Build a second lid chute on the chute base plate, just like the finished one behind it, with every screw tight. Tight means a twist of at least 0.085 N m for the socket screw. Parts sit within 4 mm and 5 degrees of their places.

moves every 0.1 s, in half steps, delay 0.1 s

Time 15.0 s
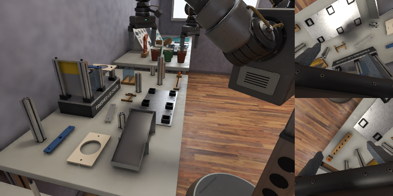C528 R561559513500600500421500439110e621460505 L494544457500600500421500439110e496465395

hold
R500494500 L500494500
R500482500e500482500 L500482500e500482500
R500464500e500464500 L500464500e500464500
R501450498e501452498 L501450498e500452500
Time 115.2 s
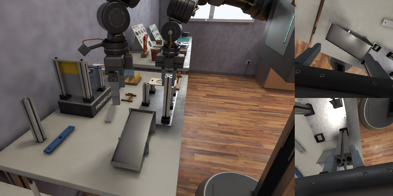C528 R522577423500600500597500476030e556485470 L478563373500600500499500600110e521476333

hold
R502508501
R502516501501502498500
R503522499
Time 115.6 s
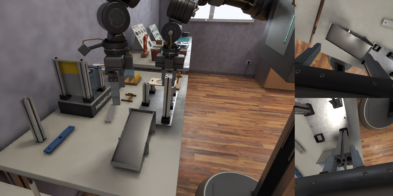C528 R522578423500600500597500476030e556486470 L478563373500600500499500600110e521476333

R501522498
R500520500
R502518501
R502516501
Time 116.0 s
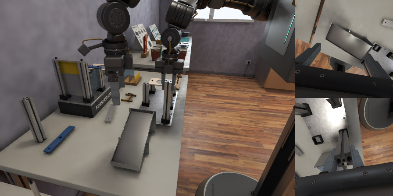C528 R522583423500600500597500475030e556489469 L478563373500600500499500600110e521476333

R502514501
hold
R500502500
hold
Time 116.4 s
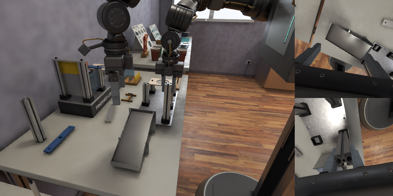C528 R522585423500600500597500475030e555491469 L478563373500600500499500600110e521476333

hold
R500502500500500500528
hold
hold
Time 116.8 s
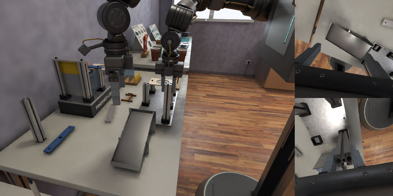C528 R522585423500600500597500475040e555491468 L478563373500600500499500600110e521476333

hold
R502496501
R502480501
R500460500
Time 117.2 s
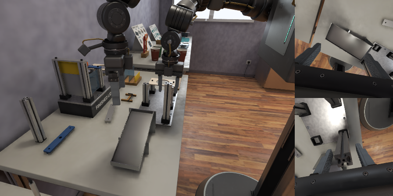C528 R522585423500600500597500475058e555491469 L478563373500600500499500600110e521476333

R500444500
R502440501498498499468e510452504
R503450507500490500500e510456506
R503466514500478500500
